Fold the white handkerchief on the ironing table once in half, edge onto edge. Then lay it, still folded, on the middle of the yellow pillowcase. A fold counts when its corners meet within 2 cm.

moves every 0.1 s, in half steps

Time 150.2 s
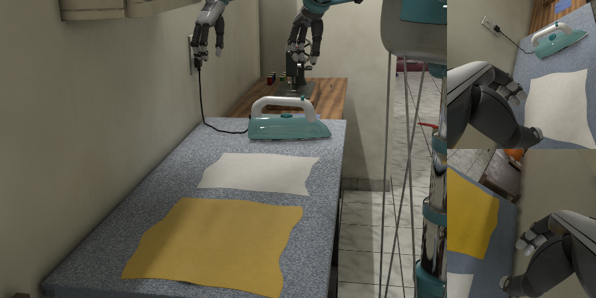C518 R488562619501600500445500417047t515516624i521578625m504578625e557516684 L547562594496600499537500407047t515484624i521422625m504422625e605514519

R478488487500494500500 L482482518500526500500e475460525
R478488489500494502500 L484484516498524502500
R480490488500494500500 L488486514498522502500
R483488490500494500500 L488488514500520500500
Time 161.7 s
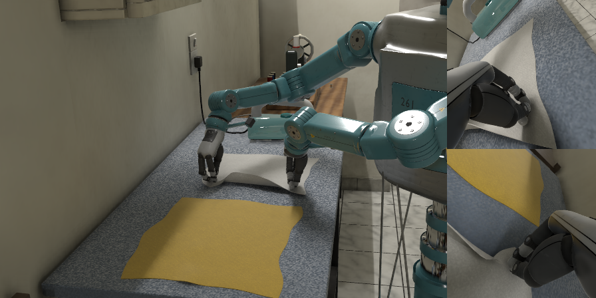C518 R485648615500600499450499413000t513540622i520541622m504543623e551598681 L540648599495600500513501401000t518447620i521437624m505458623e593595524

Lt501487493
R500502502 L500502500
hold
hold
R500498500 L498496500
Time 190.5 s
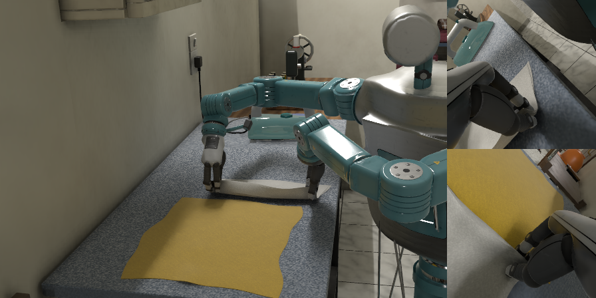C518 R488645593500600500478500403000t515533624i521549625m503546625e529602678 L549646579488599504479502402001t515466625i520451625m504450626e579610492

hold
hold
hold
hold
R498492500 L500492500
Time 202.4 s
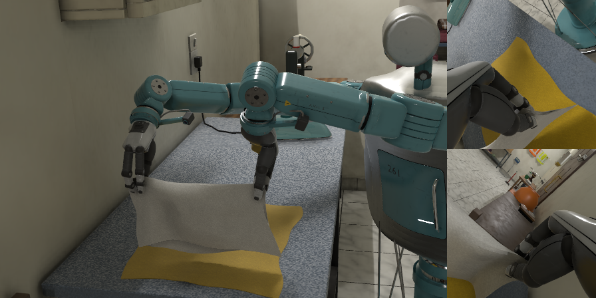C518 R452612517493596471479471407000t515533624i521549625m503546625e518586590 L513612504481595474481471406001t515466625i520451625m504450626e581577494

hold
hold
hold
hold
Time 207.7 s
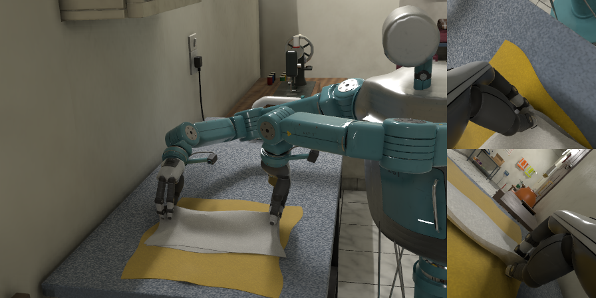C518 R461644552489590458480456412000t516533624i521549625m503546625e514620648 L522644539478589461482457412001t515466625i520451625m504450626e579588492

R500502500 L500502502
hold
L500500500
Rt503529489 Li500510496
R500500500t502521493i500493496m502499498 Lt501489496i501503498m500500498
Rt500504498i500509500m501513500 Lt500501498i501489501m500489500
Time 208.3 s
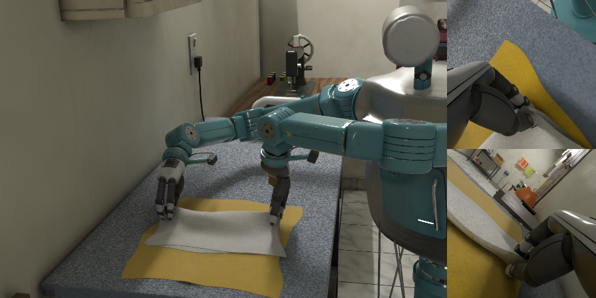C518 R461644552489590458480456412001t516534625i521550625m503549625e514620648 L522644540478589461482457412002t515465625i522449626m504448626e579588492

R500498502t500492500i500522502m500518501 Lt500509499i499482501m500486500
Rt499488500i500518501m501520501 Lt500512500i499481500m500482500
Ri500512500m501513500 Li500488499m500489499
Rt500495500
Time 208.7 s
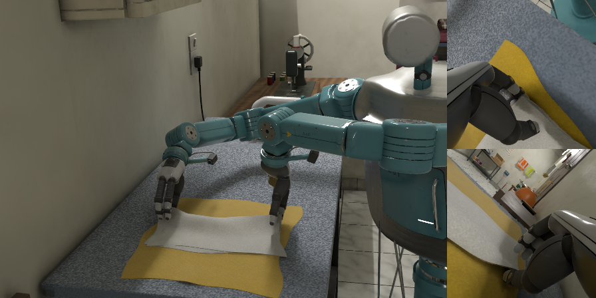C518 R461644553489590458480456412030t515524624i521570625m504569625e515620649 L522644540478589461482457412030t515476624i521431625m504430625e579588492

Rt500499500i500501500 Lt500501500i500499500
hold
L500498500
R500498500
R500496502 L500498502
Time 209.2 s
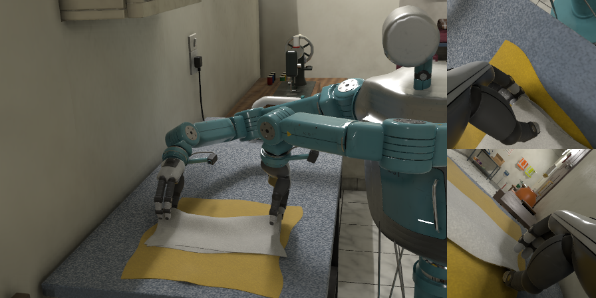C518 R461644553490590458480456412032t515523624i521570625m505570625e515619649 L522644540478589461482457412031t515476624i521430625m504430625e579588492

R501494504 L501496504
R501494506 L501494506
R503494508 L501494508
R503494510 L503492510
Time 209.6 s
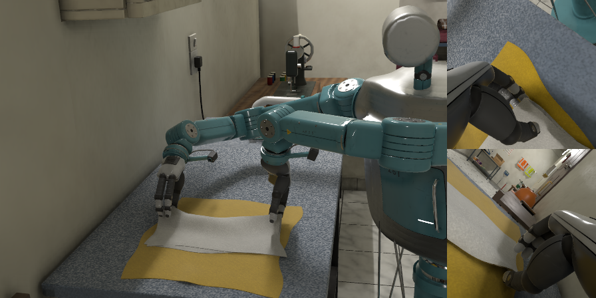C518 R462643554489590458480456412032t515523624i521570625m505570625e515619650 L523643541478589461482457412031t515476624i521430625m504430625e579587493

R504492512 L506490511
R506490513 L506488513
R506488515 L504486516
R504484518 L505484520
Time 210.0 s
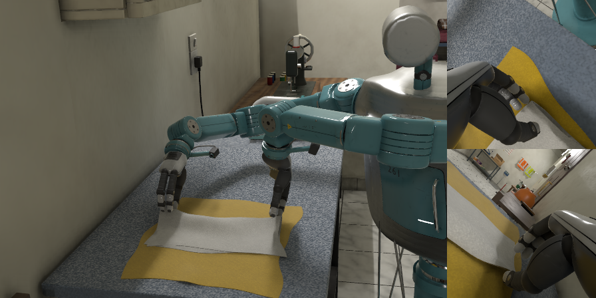C518 R463641557489590458480456412032t515523624i521570625m505570625e516618653 L524640544478589461482457412031t515476624i521430625m504430625e579586494

R505482520e504484518 L505482522
R505478522 L505480522
R507476521502500500500 L507478521502500500500
R507474521506500499500 L507474521506500499500
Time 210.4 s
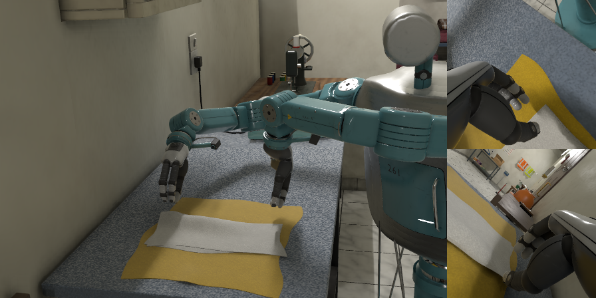C518 R464636561489590458480457412032t515523624i521570625m505570625e517615657 L525636548478589461482457411031t515476624i521430625m504430625e578583497

R505470524510500497500 L505470522510500497500
R505470524512500496500 L505470522512500496500
R505470520512500496500 L505470520512500496500
R504472516510500497500 L504474516510500497500
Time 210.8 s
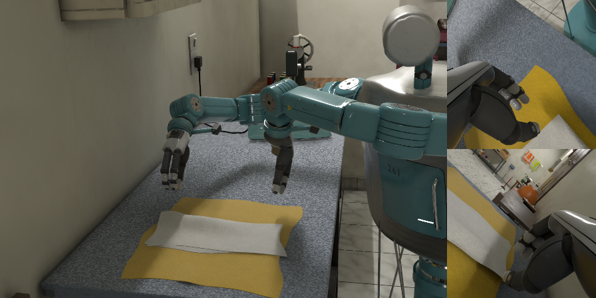C518 R465630566491593465479464409032t515523624i521570625m505570625e516610658 L526630553480593468481465408031t515476624i521430625m504430625e578582498

R504476516510500497500 L504476514510500499500
R502478514508500497500 L504478512508500499500
R501480510506500499500 L503482510506500497500e502488502
R501488504504500499500 L501490506504500497500
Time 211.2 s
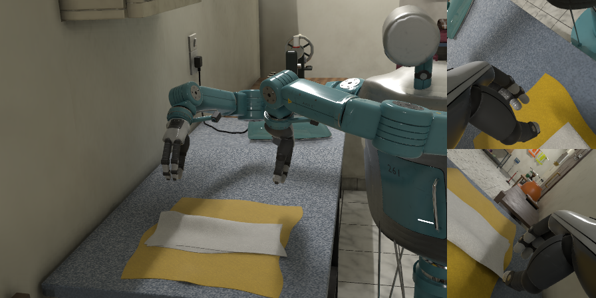C518 R466625569493595471479470407032t515523624i521570625m505570625e516608658 L527625556481595474481470406031t515476624i521430625m504430625e578581498

hold
hold
hold
R507496507502500500500t500494500i500506500m500506500 L507494489502498500500t500506500i500494500m500494500
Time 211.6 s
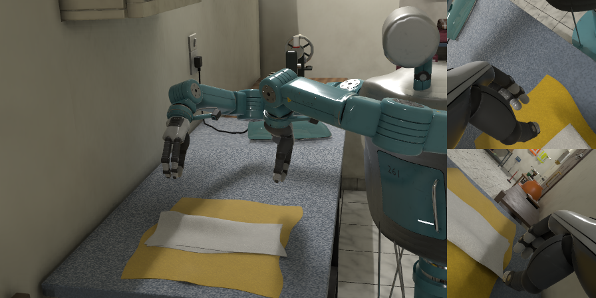C518 R466624569493596471478471407032t515523624i521570625m505570625e515608658 L527625556481595475481471406031t515476624i521430625m504430625e578581498

R514492512504502497500t500489500i500512500m500511500e508486515 L515488476504496499500t500511500i500489500m500489500
R518488518506506497500t500484500i500516500m500515500 L520484465506494497500t500516500i500484500m500485500
R521486519506506497500t500482500i500517500m500517500 L523484461507492495500t500518500i500483500m500483500
R521488523508506497500t500482500i500516500m500517500 L527484456507490495500t500518500i500483500m500483500
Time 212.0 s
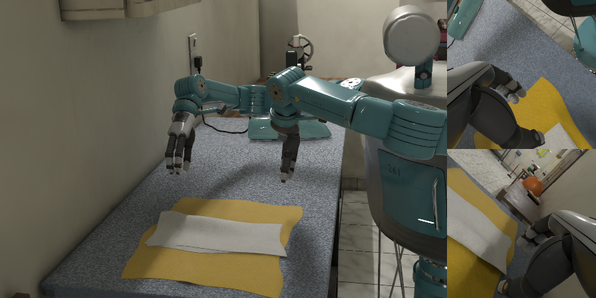C518 R469623573493597475476474407059t515510624i521584626m504584625e517605662 L530622551483596477484474405058t515489624i521416626m504416625e582580490

R523484523508508497500t500485500i500517499m500517500 L528484454507490495500t501515500i500483499m500483500
R527482525508508497500t500487499i500513499m500514500 L532484451507490495500t500513499i500487499m500486500e533498445
R529484524510508497500t500492499e511486519 L531484447509490495500t500509499
R528484527509508495500 L529486446509488495500
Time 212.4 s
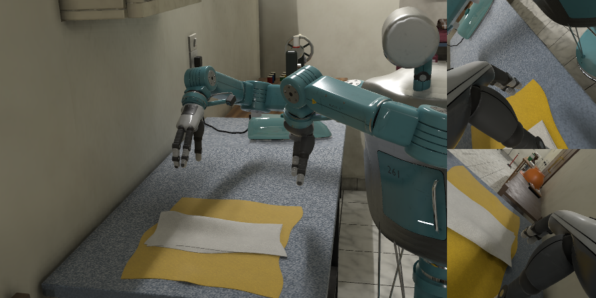C518 R475619579494598482469481407096t515490624i521605625m504606625e520602666 L538618540488598483491482402096t515510624i521395625m504395626e589580478

R530478528509508495500 L531484447509488495500
R530480528509508495500t500499500 L531486447509488493500t500501500
R528480527510508497500 L531488445509490493500
R530482528510508497500 L533490445507490495500
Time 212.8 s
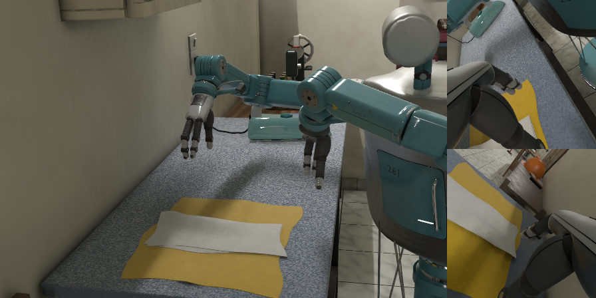C518 R480615584496599488463487408096t515488623i521604625m504606625e522599670 L544616530493599488498488401096t515513623i521396625m504394625e598582468

R530480528510508497500 L533492445507488495500e549506459
R528482527507508495500 L529494448509488495500
R525484525507506495500 L528496452509490495500
R521486523508506497500 L525498456507492495500
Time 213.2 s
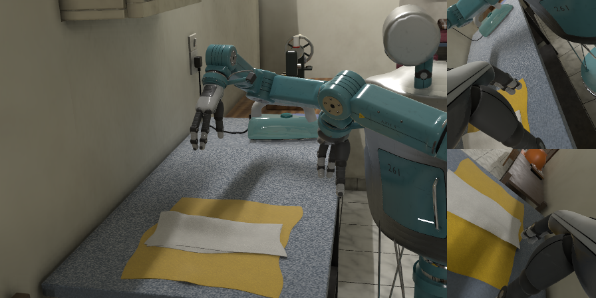C518 R487611591498600495457495410096t515488623i521604625m504606625e525597673 L552614517497600495507496400096t515512623i521396625m504394625e609585460

R519486522508506497500 L523500461505492495500
R517486520506506497500 L522500465505494495500
R514490516506504497500 L516502472504494497500
R509496509 L508502483
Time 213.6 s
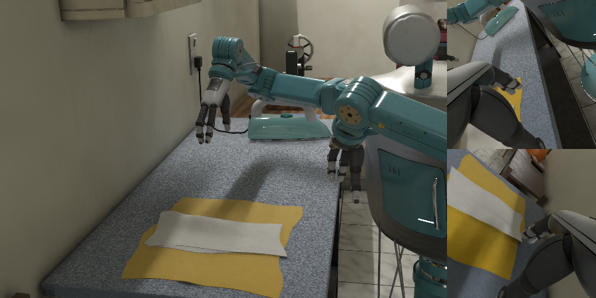C518 R491608596500600500453500412096t515488623i521604625m504606625e526596675 L556614510499600499512499401096t515512623i521396625m504394625e616587456

hold
hold
hold
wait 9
L502500500
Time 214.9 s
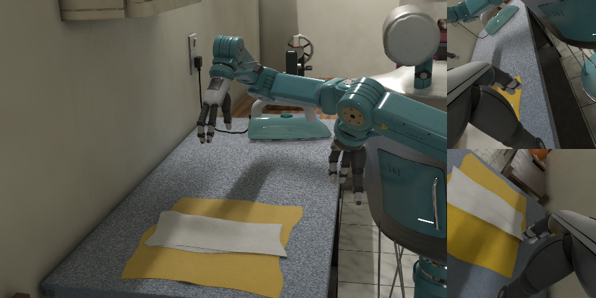C518 R491608596500600500453500411096t515488623i521604625m504606625e526596675 L557614509500600499513499401096t515512623i521396625m504394625e617587455

hold
L500500500
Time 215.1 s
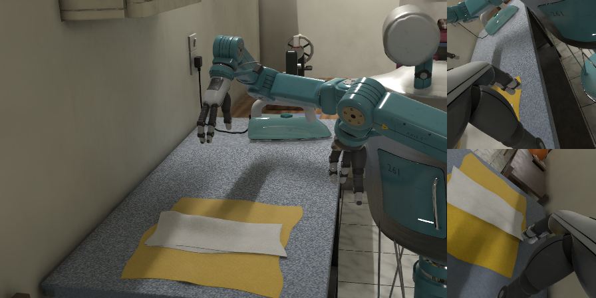C518 R491608596500600500453500411096t515488623i521604625m504606625e526596675 L557614509500600499513499401096t515512623i521396625m504394625e617587455

done
